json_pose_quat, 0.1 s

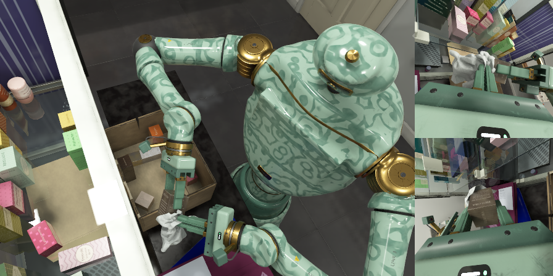R 476 -81 425, 57 57 -59, -7 -68 -73, 49. L 491 -23 427, 45 -81 -37, -58 -58 57, 3. Base. Camera 633 102 1171, -40 -31 -86, -74 66 11
{"right": {"position": [0.476, -0.081, 0.425], "rotation": [0.369, -0.878, 0.152, -0.263], "gripper": 0.049}, "left": {"position": [0.491, -0.023, 0.427], "rotation": [0.428, 0.810, -0.164, 0.365], "gripper": 0.003}, "base": [0.000, 0.000, 0.000]}

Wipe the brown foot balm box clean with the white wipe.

{"right": {"position": [0.475, -0.078, 0.427], "rotation": [0.372, -0.877, 0.140, -0.269], "gripper": 0.038}, "left": {"position": [0.505, -0.038, 0.437], "rotation": [0.429, 0.810, -0.165, 0.363], "gripper": 0.005}}
